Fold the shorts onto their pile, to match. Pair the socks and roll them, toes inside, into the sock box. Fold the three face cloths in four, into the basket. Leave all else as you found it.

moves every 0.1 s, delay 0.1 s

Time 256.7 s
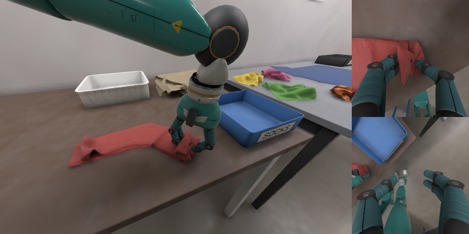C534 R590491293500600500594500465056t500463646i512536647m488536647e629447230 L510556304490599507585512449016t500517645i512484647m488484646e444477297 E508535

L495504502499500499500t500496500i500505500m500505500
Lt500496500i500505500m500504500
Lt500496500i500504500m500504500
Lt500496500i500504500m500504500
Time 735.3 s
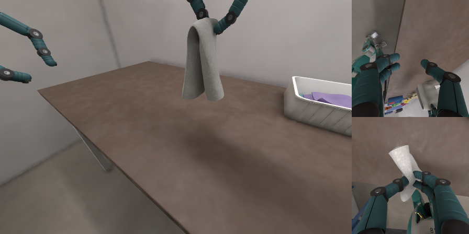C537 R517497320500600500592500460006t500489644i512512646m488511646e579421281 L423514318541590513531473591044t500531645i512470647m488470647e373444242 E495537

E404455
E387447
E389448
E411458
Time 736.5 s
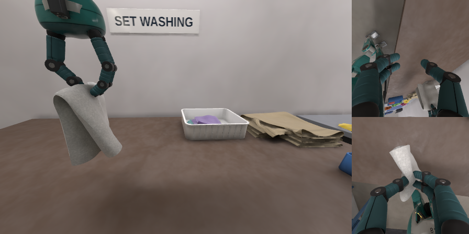C520 R459503309500600500597500523006t500489644i512512646m488511646e532428316 L385521251524590535470473591044t500531645i512470647m488470647e391451160 E458520

hold
hold
hold
R503500503500501500500t500511495i500490496m500491497
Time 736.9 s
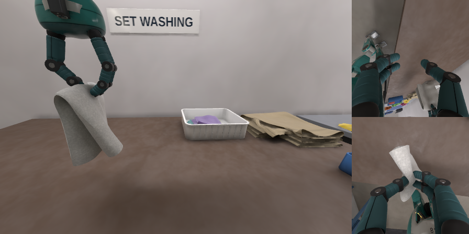C520 R459503309500600500597500523006t500489644i512512646m488511646e532428316 L385521251524590535470473591044t500531645i512470647m488470647e391451160 E458520

R507500506500502500500
R513500510500502500500
R518500515500502500500t500512495i500490496
R523500520500502500500
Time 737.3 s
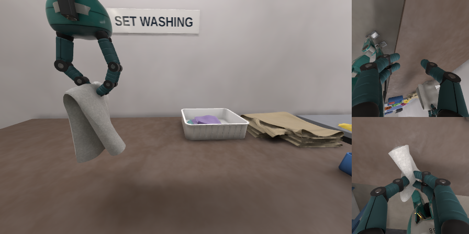C520 R463503313500600500598500521005t500489644i512512646m488511646e537428318 L385521251524590535470473591044t500531645i512470647m488470647e391451160 E458520

R528500523500502500500m500491496
R532500527500502500500i500489496
R535500530500502499500e534501506
R537500532500503499500e535501504
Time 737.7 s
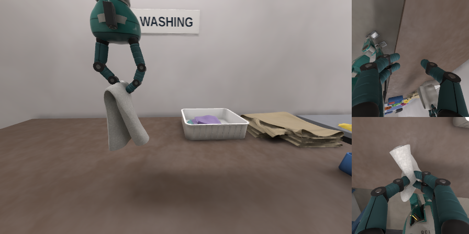C520 R476503323500600500598500518005t500490644i512512646m488511646e551429321 L385521251524590535470473591044t500531645i512470647m488470647e391451160 E458520

R538500532e536503503
R540500534501502500500
R540500534500502500500
R539500534500503499500
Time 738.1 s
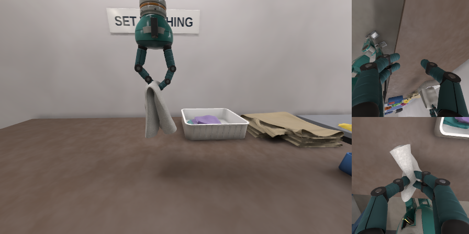C520 R493504337500600500599500514005t500490644i512512646m488511646e566431322 L385521251524590535470473591044t500531645i512470647m488470647e391451160 E458520

R538500533
R536500530501502500500
R534499529501502500500
R533500528500502499500e519503496
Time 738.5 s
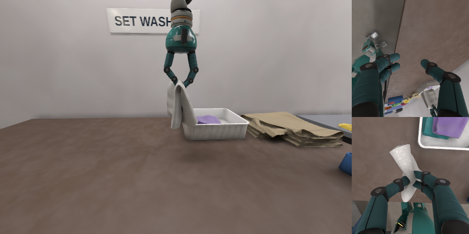C520 R509504351500600500599500511005t500490644i512512646m488511646e578435321 L385521251524590535470473591044t500531645i512470647m488470647e391451160 E458520

R533501527500502499500e517503496
R532501528500502500500e516506497
R533500529500502500500e514505497
R535501529500502500500
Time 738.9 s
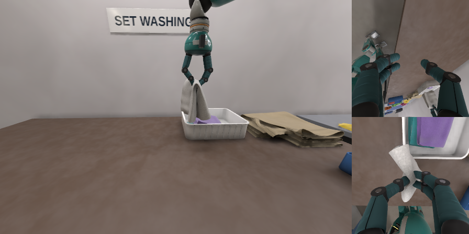C520 R524504363500600500600500508005t500490644i512512646m488511646e585437320 L385521251524590535470472591044t500531645i512470647m488470647e391451160 E458520

R534503528501502499500
R533501528501502500500
R532502527500502500500
R531503525
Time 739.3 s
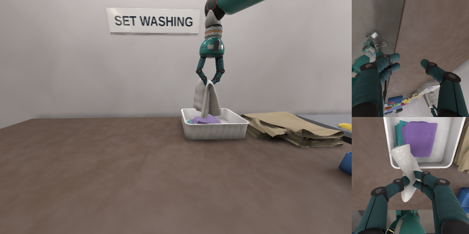C520 R538504375500600500600500505005t500490644i512512646m488511646e588439320 L385521251524590535470473591044t500531645i512470647m488470647e391451160 E458520

R527503522501502499500
R524502519
R521503515501502500500
R517504512
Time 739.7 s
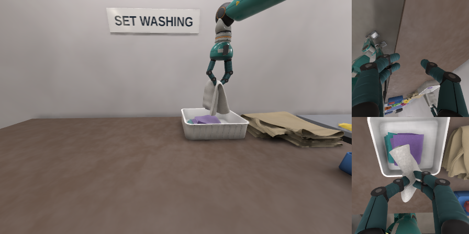C520 R550505384500600500600500503005t500490644i512512646m488511646e589441320 L385521251524590535470473591044t500531645i512470647m488470647e391451160 E458520

R516506511
R514507510
R514508509
R513509508e497501502
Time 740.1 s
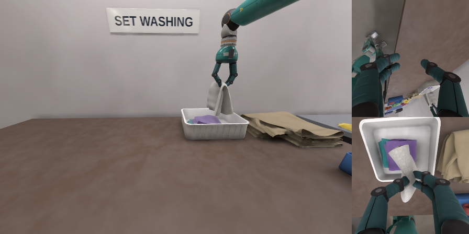C520 R557508388500600500600500502005t500490644i512512646m488511646e589443321 L385521251524590535470473591044t500531645i512470647m488470647e391451160 E458520

R512510507
R510508506
R509509505
R505506504
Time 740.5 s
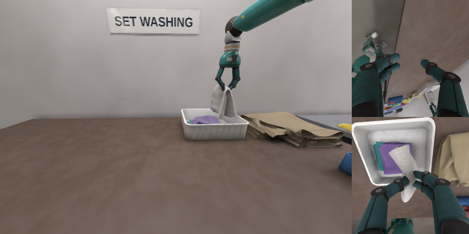C520 R562513391500600500600500502005t500490644i512512646m488511646e588445322 L385521251524590535470473591044t500531645i512470647m488470647e391451160 E458520

R503503502
R501501501
hold
hold
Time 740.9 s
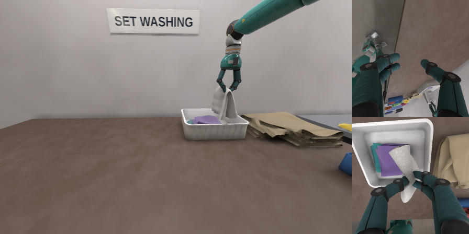C520 R563514392500600501600500502005t500490644i512512646m488511646e588445322 L385521251524590535470473591044t500531645i512470647m488470647e391451160 E458520

hold
hold
hold
hold
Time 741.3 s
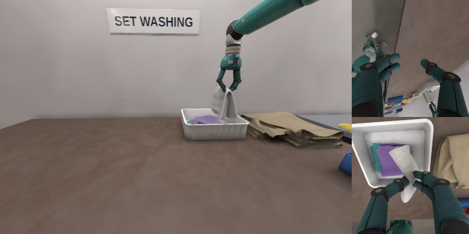C520 R563514392500600501600500502005t500490644i512512646m488511646e588445322 L385521251524590535470473591044t500531645i512470647m488470647e391451160 E458520

hold
hold
hold
hold
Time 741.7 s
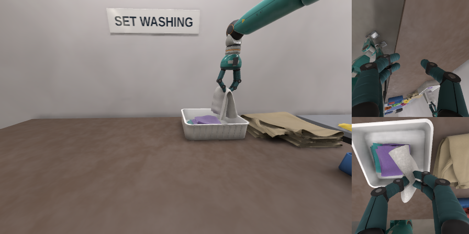C520 R563514392500600501600500502005t500490644i512512646m488511646e588445322 L385521251524590535470473591044t500531645i512470647m488470647e391451160 E458520

hold
hold
hold
hold
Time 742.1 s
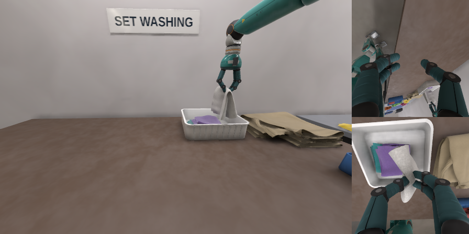C520 R563514392500600501600500502005t500490644i512512646m488511646e588445322 L385521251524590535470473591044t500531645i512470647m488470647e391451160 E458520

R502504501
R503508502
R503511503
R502511504
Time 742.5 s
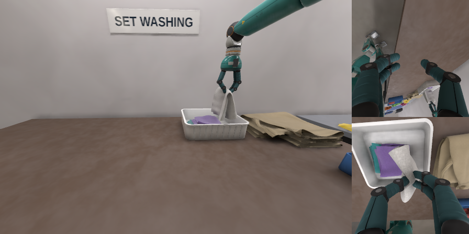C520 R564516393500600500600500502005t500490644i512512646m488511646e587447323 L385521251524590535470473591044t500531645i512470647m488470647e391451160 E458520

R500511503
R496510501
R492509500
R490508499
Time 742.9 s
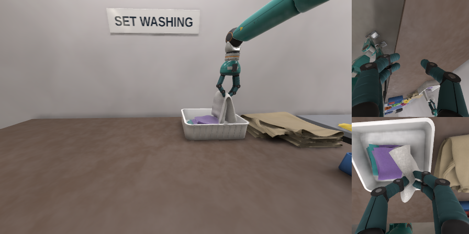C520 R563521394500600500600500502005t500490644i512512646m488511646e586448324 L385521251524590535470473591044t500531645i512470647m488470647e391451160 E458520

R488507499
R488507499
R486506500
R485506500
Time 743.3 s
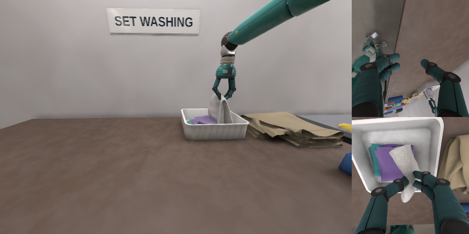C520 R558524393500600501600500502005t500490644i512512646m488511646e583449325 L385521251524590535470473591044t500531645i512470647m488470647e391451160 E458520

R485506499
R484507499
R484507500
R484507500
